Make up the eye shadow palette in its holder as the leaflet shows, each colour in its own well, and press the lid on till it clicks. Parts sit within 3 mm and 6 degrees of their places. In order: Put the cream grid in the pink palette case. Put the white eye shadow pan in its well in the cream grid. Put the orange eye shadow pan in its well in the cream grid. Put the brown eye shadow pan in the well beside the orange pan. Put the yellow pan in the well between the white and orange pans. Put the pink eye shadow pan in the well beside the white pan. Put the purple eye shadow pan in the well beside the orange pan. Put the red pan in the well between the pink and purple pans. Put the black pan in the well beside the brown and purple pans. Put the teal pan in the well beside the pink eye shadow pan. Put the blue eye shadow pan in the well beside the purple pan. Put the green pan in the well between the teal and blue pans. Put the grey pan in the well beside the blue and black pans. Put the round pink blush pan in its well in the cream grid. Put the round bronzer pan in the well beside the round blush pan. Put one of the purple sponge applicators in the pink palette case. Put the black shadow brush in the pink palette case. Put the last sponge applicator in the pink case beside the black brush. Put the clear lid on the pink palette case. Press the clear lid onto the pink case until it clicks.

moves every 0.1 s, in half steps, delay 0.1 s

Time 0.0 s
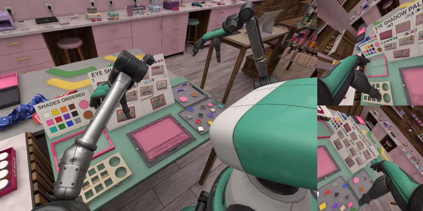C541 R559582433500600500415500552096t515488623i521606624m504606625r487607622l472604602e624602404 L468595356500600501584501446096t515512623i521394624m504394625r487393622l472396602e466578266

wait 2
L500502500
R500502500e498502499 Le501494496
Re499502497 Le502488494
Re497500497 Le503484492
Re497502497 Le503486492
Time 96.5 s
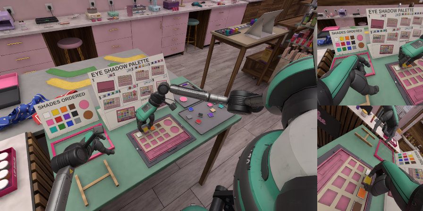C541 R490655386499600500416500446011t516529624i516566625m506544567r490541559l479540553e591610385 L455637349546582535560501420045t515494624i515413626m506456574r490460566l478461559e472584233

hold
R502502501500498500500t499506499
R502504501
R502506501
R500506500
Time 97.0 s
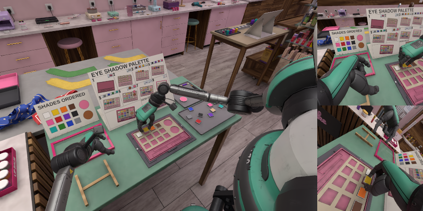C541 R490655386499600500416500445011t516529624i516566625m506544567r490541559l479540553e591610385 L455637349546582535560501420045t515494624i515413626m506456574r490460566l478461559e472584233

hold
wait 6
Rt500503500i500498500
Rt500501500i500499500
Rt500499500i500501500
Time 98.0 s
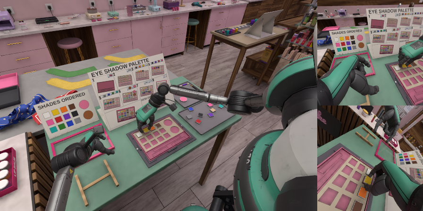C541 R490656386499600500416499445012t515529625i515567625m506544567r490541559l479540553e591610384 L455637349546582535560501420045t515494624i515413626m506456574r490460566l478461559e472584233

Rt500498500i500501500
Rt500498500i500502500
hold
Ri500500499
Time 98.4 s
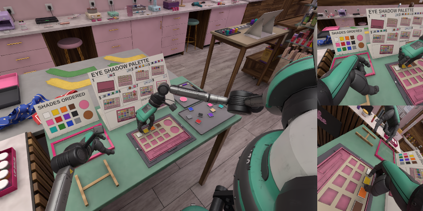C541 R490656386499600500416499445014t515527625i516568625m506544567r490541559l479540553e591610384 L455637349546582535560501420045t515494624i515413626m506456574r490460566l478461559e472584233

Ri500498500
Ri500498500
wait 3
R502492501
R505484504
R512480509500504500500t500497500i500501500m500500502r500500502l500500502
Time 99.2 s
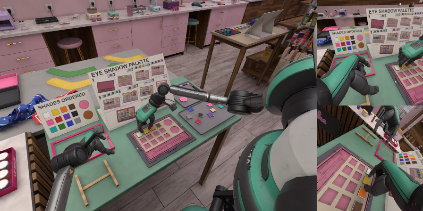C541 R490656386500600500416500445014t515527625i516567625m506544567r490541559l479540553e591610385 L455637349546582535560501420045t515494624i515413626m506456574r490460566l478461559e472584233

R521482512500510500500m500501503r500498503l500499504
R536490519500516500500m500501504r500498503
R548498526500522500500i499501500m500500502r500499503l500499504
R557500531500528500500m500500502l500500502
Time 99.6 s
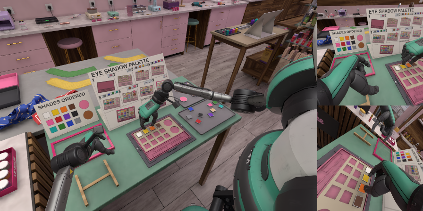C541 R494652389499600500413499451017t515524625i516568625m506545569r490539562l478539557e596609386 L455637349546582535560501420045t515494624i515413626m506456574r490460566l478461559e472584233

R564498534500532500500m500500502r500500502
R568498535501532498500r500500502l501500501
R567500537499534497500m500500502
R567500537498534499500r500501501
